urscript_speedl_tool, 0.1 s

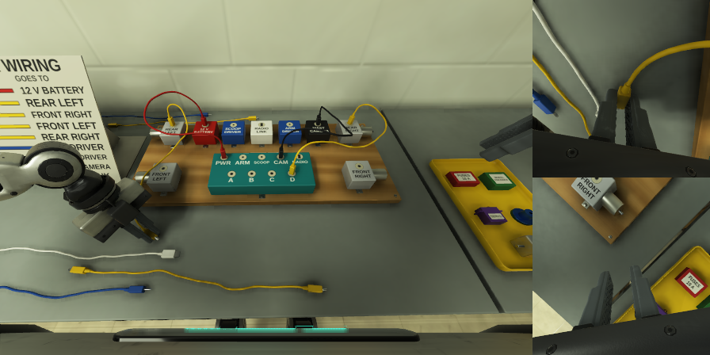R 395 248 249, -26 95 16, 55 0 84, 21. L -256 425 163, 30 94 -16, 47 0 88, 11. Base. Head 0 53. Camera 449, 0 80 60, 100 0 0

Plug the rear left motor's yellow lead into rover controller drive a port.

speedl(in_tool([0.000, 0.000, 0.000, 0.00, 0.00, 0.00]), a=5) # right
rq_move(206) # right
speedl(in_tool([0.019, -0.012, 0.043, -0.03, 0.03, -0.14]), a=5) # left
rq_move(195) # left
set_base([0.000, 0.000, 0.00])
set_head([0.00, 0.00])
